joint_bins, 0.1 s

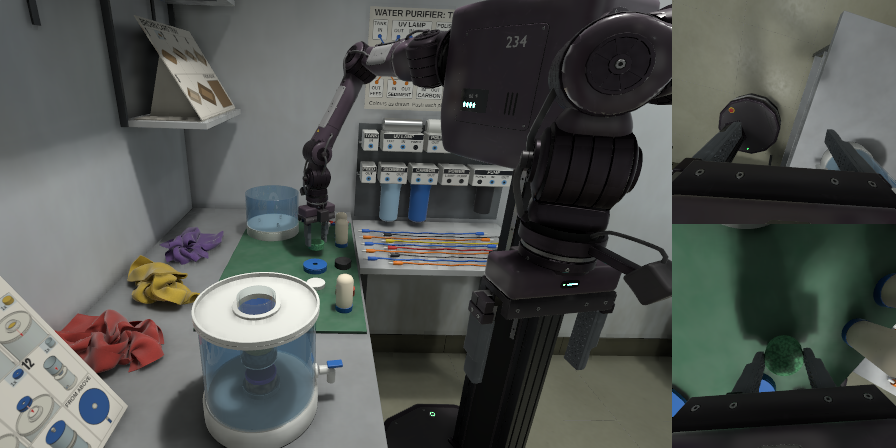R joints 66 96 -128 96 -29 -3 -9, 193 -533 818, 0 0 -100, -99 -11 0, 50. L joints 124 66 -135 123 -71 4 -148, 383 298 1049, 0 0 -100, 94 -33 0, 110. Torso joints 858. Base. Camera 726 469 1322, -48 -80 -36, -86 50 3

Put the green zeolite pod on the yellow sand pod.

129 131 130 130 125 127 127 94 128 128 128 128 128 128 128 255 128 128 128 128
